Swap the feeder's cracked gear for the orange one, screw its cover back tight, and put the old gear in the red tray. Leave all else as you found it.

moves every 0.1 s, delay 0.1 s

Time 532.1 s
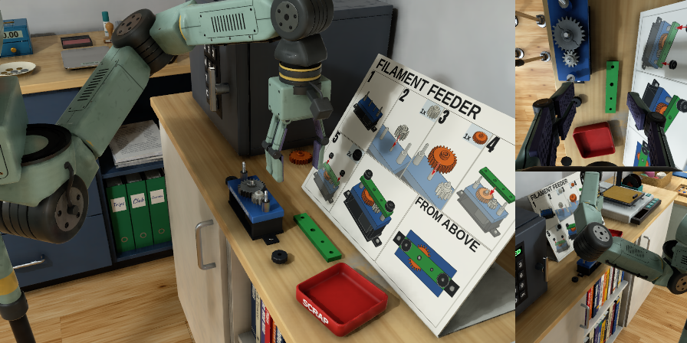C529 R516600436500600500592500538067e446564488

R479501515
R479501514
R480502513
R481504513
R484507512
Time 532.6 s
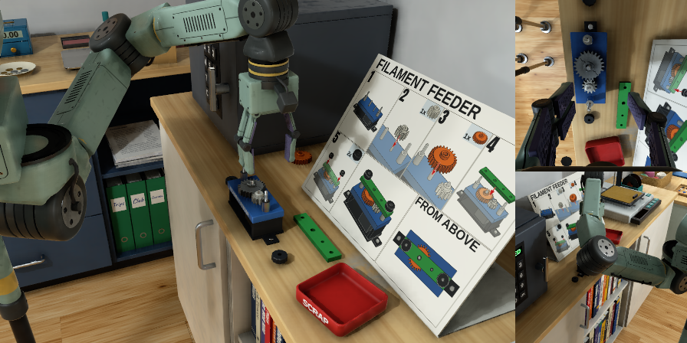C529 R504601443501600500592499538068e433567493

R487513508
R490517505
R494519503
R497519501
R499518500
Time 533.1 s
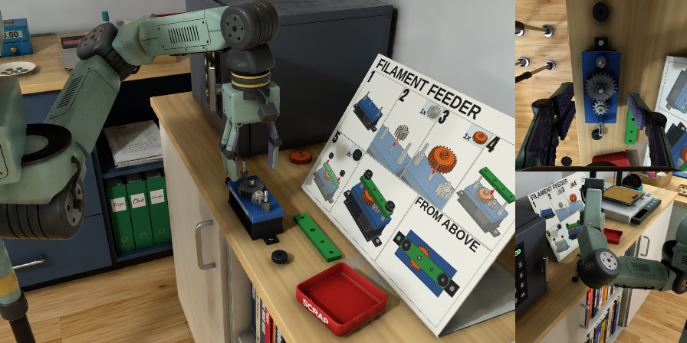C529 R498608447500600500592500538068e426572497

R500515501
R500513500
R500511500
R501506500
hold
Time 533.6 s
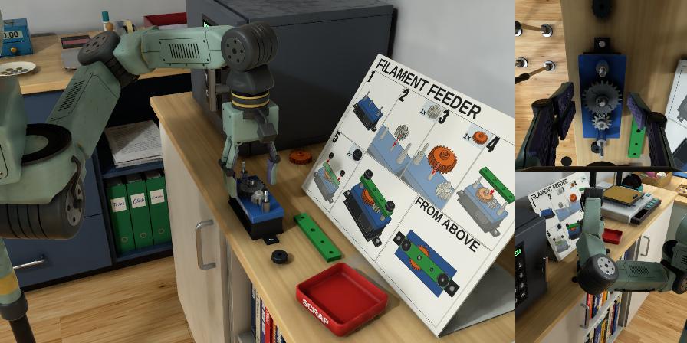C529 R498616448500600500592500538068e426576498

hold
hold
R500500500500500500477
hold
hold
hold
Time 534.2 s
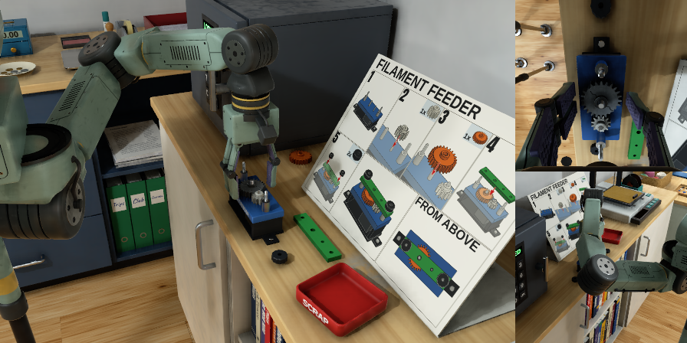C529 R498616448500600500592500538061e426576498

hold
hold
hold
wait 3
R500499500
R500498500
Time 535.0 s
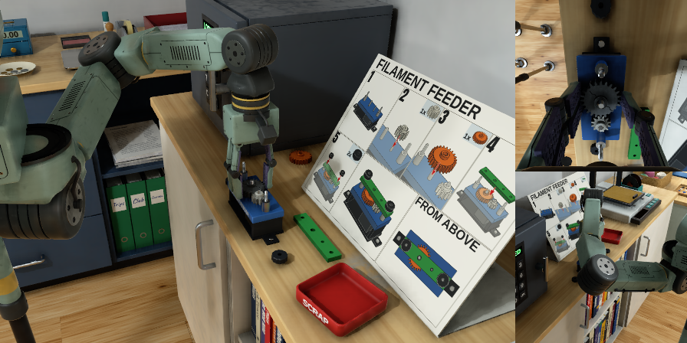C529 R498616448500600500592500538050e426576498

R500497500
R500496500
R500494500
R500494500
R500494500
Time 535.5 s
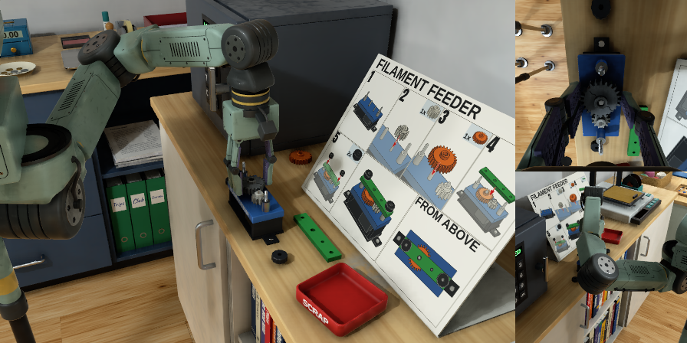C529 R498614448500600500592500538050e426576498

R500494500
R500494500
R500494500
R500494500
R500494501
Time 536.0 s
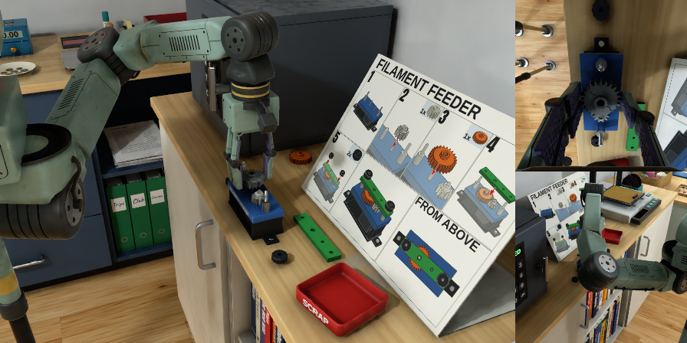C529 R498611448500600500592500538050e426574497

R500494501
R500495500
R501495500
hold
R500499500
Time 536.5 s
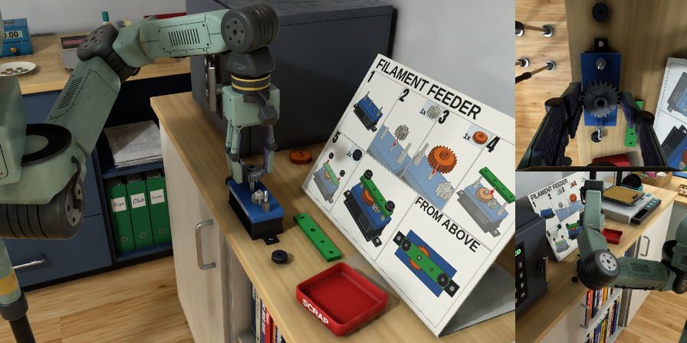C529 R498608448500600500592500538050e426573497

hold
hold
R500494499
R501488498
R502485495
R504486492
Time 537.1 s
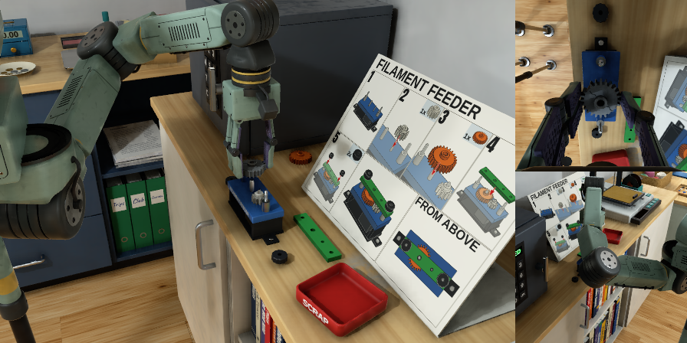C529 R498605447500600500592500538050e427571496

R507491488
R509496485
R511500482500499500500
R512501480500498500500
R513501479500497500500
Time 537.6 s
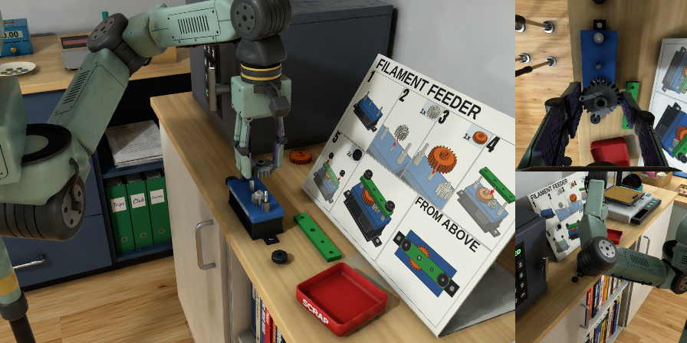C529 R503601439500600500592500539050e433567493

R513501478500496500500
R514502476500496499500
R514503474500496499500e525499491
R515503474500496500500e531506492
R516503473500496500500
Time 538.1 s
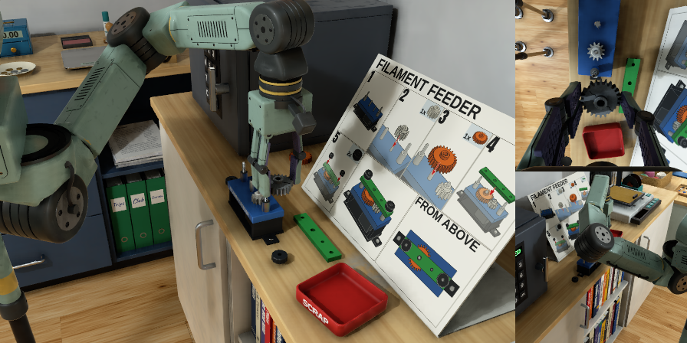C529 R510602426500600500589500546050e445563488

R515503474499496500500
R514502473499495499500e526502487
R514502473500495499500e530509487
R514502472500496500500
R514501473500496500500
